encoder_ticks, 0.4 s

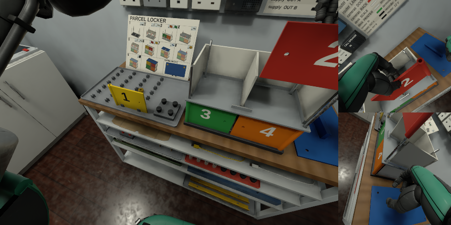R joints 52 89 -35 97 120 -76 -54, 448 -400 201, 0 0 -100, 50 87 0, 16, tips 15 25 125, 15 69 125, 6 43 74, -10 40 66, -21 39 59. L joints 131 -7 -86 66 90 -84 62, 474 -194 391, -4 -3 -100, -97 25 4, 1, tips 15 -37 125, 21 -54 126, 5 -52 124, -13 -50 121, -28 -51 109. Torso joints 229. Base. Head 15 40. Camera 143 22 478, 64 20 -74, 26 -96 -4
2636,3061,1650,3155,3411,1187,1438,16,15,25,125,15,69,125,6,43,74,-10,40,66,-21,39,59,3536,1968,1075,2795,3071,1089,2754,1,15,-37,125,21,-54,126,5,-52,124,-13,-50,121,-28,-51,109,229,0,0,2048,2223,2503

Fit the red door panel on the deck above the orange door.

2636,3061,1650,3155,3411,1187,1437,16,15,25,125,16,69,125,6,43,75,-10,40,66,-22,39,59,3527,1972,1068,2812,3063,1094,2772,0,15,-51,120,20,-44,122,5,-50,123,-12,-48,120,-28,-51,109,229,0,0,2048,2223,2503
